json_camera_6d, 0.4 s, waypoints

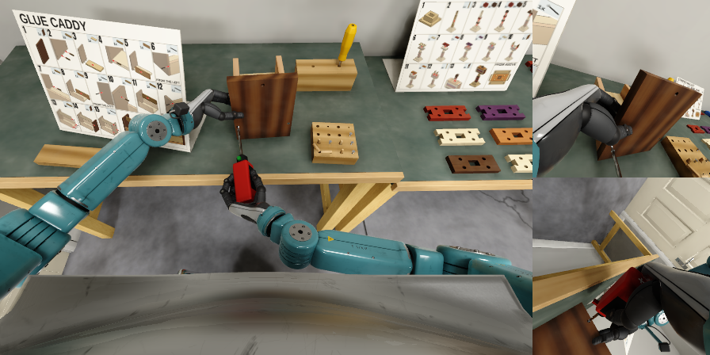R -56 0 574, -13 -84 53, -91 31 27, 35, tips 16 22 124, 22 72 125, 5 73 125. L -71 -173 606, 90 13 41, 9 88 -48, 11, tips 15 -35 123, 22 -61 126, 3 -62 126. Base. Head 0 62. Camera 1365, 0 -47 -88
{"right": {"position": [-0.056, 0.000, 0.574], "rotation": [0.387, 0.453, 0.803, -0.914, 0.306, 0.267], "gripper": 0.035, "thumb": [0.016, 0.022, 0.124], "index": [0.022, 0.072, 0.125], "middle": [0.005, 0.073, 0.125]}, "left": {"position": [-0.071, -0.173, 0.606], "rotation": [0.422, -0.465, -0.778, 0.088, 0.875, -0.475], "gripper": 0.011, "thumb": [0.015, -0.035, 0.123], "index": [0.022, -0.061, 0.126], "middle": [0.003, -0.062, 0.126]}, "base": [0.000, 0.000, 0.000], "head": [0.000, 1.084]}

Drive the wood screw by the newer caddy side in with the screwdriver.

{"right": {"position": [-0.055, -0.007, 0.575], "rotation": [0.381, 0.452, 0.806, -0.917, 0.299, 0.266], "gripper": 0.020, "thumb": [0.022, 0.062, 0.107], "index": [0.019, 0.044, 0.115], "middle": [0.004, 0.057, 0.120]}, "left": {"position": [-0.069, -0.167, 0.605], "rotation": [0.423, -0.468, -0.776, 0.078, 0.872, -0.484], "gripper": 0.000, "thumb": [0.021, -0.075, 0.100], "index": [0.019, -0.026, 0.107], "middle": [0.005, -0.043, 0.116]}, "base": [0.000, 0.000, 0.000], "head": [0.001, 1.083]}
